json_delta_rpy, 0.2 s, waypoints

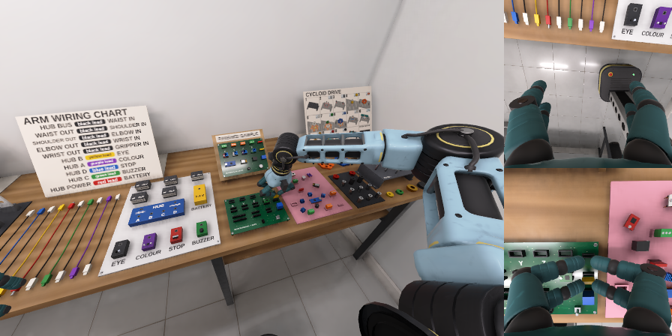R 503 -256 839, 21 -1 -98, -8 -100 0, 6, tips 19 -11 109, 19 11 109, -19 12 110, -19 -12 110. L 333 359 991, 0 0 -100, 0 -100 0, 112, tips 19 66 131, 19 -66 131, -19 -66 131, -19 66 131. Base. Camera 133 -30 1302, 72 -27 -63, -35 -94 0

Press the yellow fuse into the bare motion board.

{"right": {"position": {"x": -0.2, "y": -0.3, "z": 0.2}, "thumb": {"thumb_x": 0.0, "thumb_y": -0.1, "thumb_z": 0.1}, "index": {"index_x": 0.0, "index_y": 0.2, "index_z": 0.2}, "middle": {"middle_x": 0.0, "middle_y": -6.2, "middle_z": -3.9}, "ring": {"ring_x": 0.0, "ring_y": 5.4, "ring_z": -4.0}}, "left": {"position": {"x": 0.0, "y": -0.2, "z": 0.1}, "rotation": {"roll": 0.0, "pitch": -0.1, "yaw": 0.0}}}
